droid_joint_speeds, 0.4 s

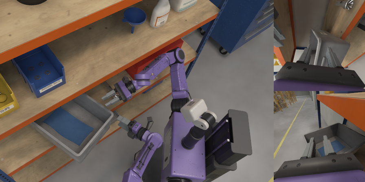R joints 152 70 65 130 78 44 20, 482 -125 325, 77 57 -29, 62 -78 11, 28. L joints 118 19 85 137 4 97 -15, 395 -94 188, 85 -47 -24, -21 11 -97, 47. Torso joints 294. Camera 406 487 1475, -5 -52 -85, -99 -11 13

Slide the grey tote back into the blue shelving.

[0.00, 0.00, 0.00, 0.00, 0.00, 0.00, 0.00, 0.70, -0.06, -0.13, -0.15, -0.21, -0.21, -0.06, 0.08, 0.50, 0.000]
